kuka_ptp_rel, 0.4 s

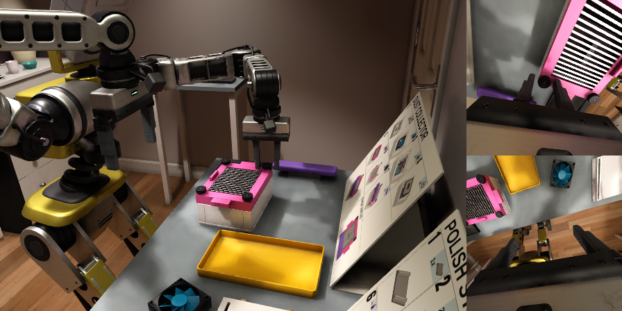R joints -12 135 45 126 -40 82 -124, 282 -192 1064, 0 0 -100, 0 -100 0, 110. L joints 93 37 -89 102 -87 92 -15, 437 130 898, 0 -1 -100, -99 -16 0, 37. Torso joints 331. Base. Camera 710 -734 1351, -35 83 -43, 93 36 -6

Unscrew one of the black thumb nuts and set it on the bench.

L: PTP_REL {A1 -0.17, A2 0.03, A3 0.22, A4 -0.02, A5 -0.09, A6 0.16, A7 -6.71}
